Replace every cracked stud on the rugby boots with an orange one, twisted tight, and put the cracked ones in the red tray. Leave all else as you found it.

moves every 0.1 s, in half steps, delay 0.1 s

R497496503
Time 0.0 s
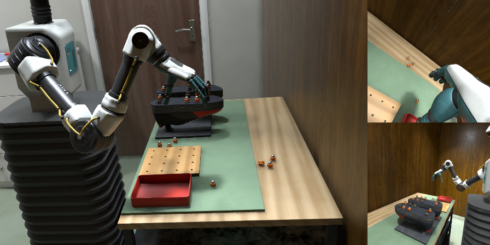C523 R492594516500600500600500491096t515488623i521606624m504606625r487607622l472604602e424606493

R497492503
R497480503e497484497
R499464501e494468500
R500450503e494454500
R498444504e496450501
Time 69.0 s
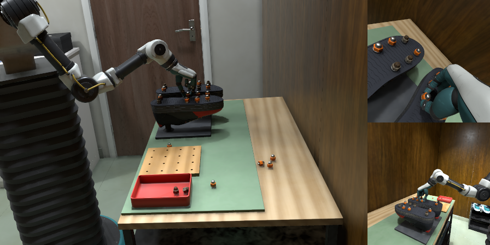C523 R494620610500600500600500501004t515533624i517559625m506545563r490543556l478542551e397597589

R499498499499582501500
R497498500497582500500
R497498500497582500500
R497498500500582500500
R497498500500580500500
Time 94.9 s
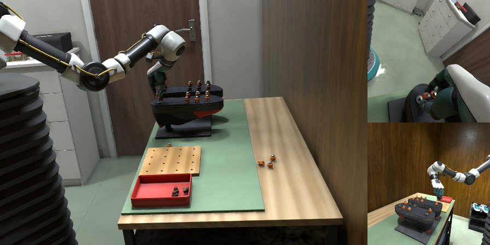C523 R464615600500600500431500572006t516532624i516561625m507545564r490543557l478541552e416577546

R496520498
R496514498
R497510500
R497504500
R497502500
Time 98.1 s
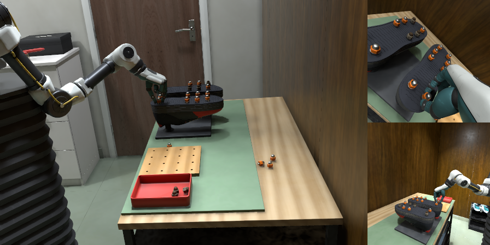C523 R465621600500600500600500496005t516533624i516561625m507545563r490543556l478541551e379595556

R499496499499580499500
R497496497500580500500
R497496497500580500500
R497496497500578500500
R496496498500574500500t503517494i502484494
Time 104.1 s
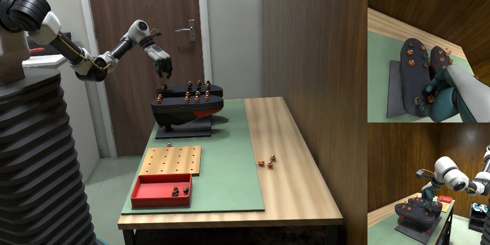C523 R469610648500600500579500438012t514527624i515567625m506543574r490540566l479539560e402584602

hold
R496510498
R494524497
R493534495
R494534497
R494530497
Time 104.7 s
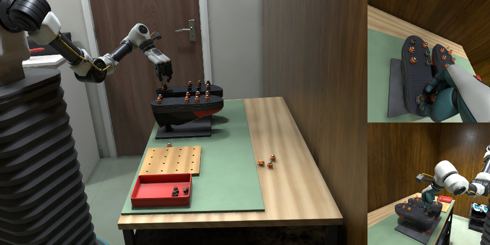C523 R469615648500600500579500438012t514527624i515567625m506543574r490540566l479539560e401586601

R496520498
R497510500
R497504500
R497500497
hold
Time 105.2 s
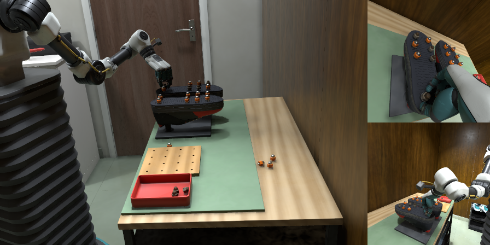C523 R469620648500600500579500438012t514527624i515567625m506543574r490540566l479539560e401587600

hold
R497496500
hold
Rt501503500i500497500
hold
Rt501503500i500497500
Rt500503500i500496500
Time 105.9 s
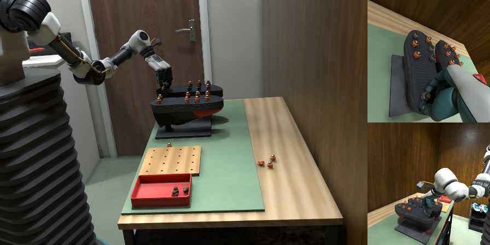C523 R468620648500600500579500438008t515530624i516564625m506543574r490540566l479539560e401587600

hold
Rt500503500i500496500
Rt501505499i501494498
Rt502521493i503479492m500500498r500500497l500500498
Rt504534484i506467483m500500497l501500497
Rt505537481i508464480r500500497
R497496500501490499500t505538480i508463479m500500497r500500497l501501497
R497496500501474499500m500500497
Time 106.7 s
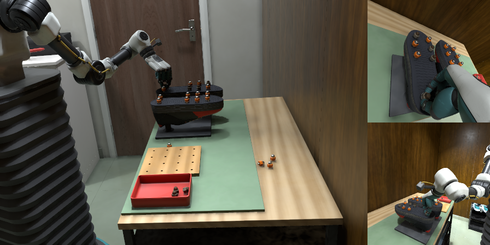C523 R468620648500600500579500439003t515534624i516560625m506543571r490540563l479539557e401587600

R499496499500462500500m500500497r500500497l500500498
R499496499500458500500m500500497r500500497l500500498
R500496500500458500500
R499496501501460499500m500500497r500501497l500501498
R500496503501460499500t500536481m500500497l500501498
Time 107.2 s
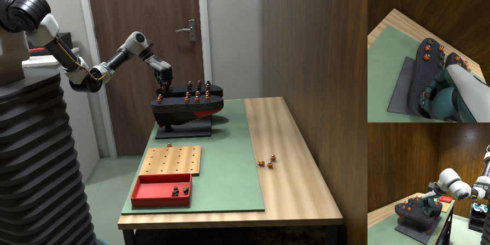C523 R468620647500600500596500472002t520535623i516560625m506544566r491541558l479540553e398593592

R500496503501460499500
R500496503500462500500t498536481m500501498r499501499l500501499
R500496503500464500500
R498496504501466499500
R498496504501468499500t498536481i508463478r500501499
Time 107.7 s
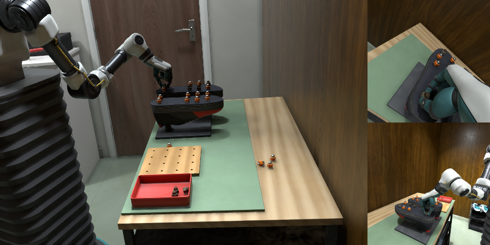C523 R468620647500600500600500502003t520535623i516560625m506545563r490542557l478542551e397596586

R500496503500478500500
R499496501500490500500
hold
hold
R500496500500476500500t502530486i506468484m500500499
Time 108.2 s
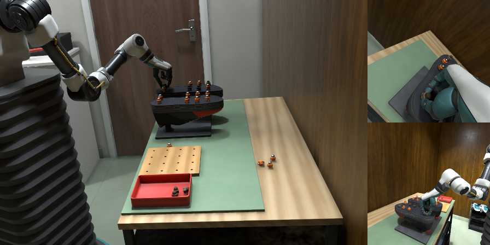C523 R468620648500600500599500515003t514534623i516561625m506545563r490542556l478542551e398597583

R500496500500452500500t502526489i506472487
R499496499500432500500t502523491i504475489
R499498499500420500500t503521492i504478491
R499498499500416500500t503520493i504480492
R497498500500414500500t503519494i501481493
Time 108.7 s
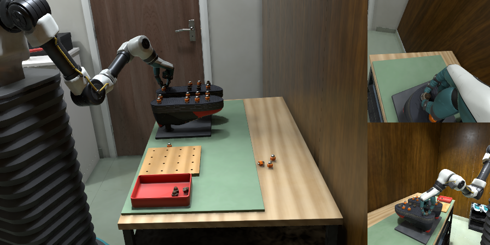C523 R469620648501600500578500563004t513533624i517560625m506545562r490542556l478542551e404599573

R499498501501414501500t503518494i501482493
R497498500500414503500t503517494i500483493
R497498500500414500500i503484494
R497498500500414500500
R497498500501414501500
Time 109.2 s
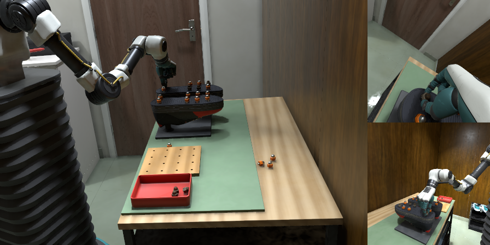C523 R469620648501600500504500600005t514533624i516560625m506545562r490542556l478542551e423591562

R497498500500416503500t502516495
R497498500499416501500
R497498500500414500500
R497498500500414500500
R497498500499416501500t502517495i502485495
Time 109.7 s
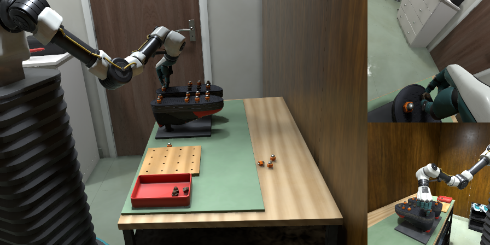C523 R469620648501600500433500575005t515532624i516560625m506545562r490542556l478542551e432581576

R497496500499426501500
R497494500499436501500
R494492500500450500500
R494492500500464500500
R496492498499480499500
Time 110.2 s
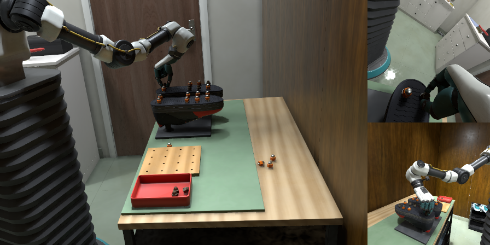C523 R469619648500600501405499531005t515533624i516560625m506545562r490542556l478542551e433569593

hold
hold
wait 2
R496496498500500500500
Rt502516494i502484494
R493496498
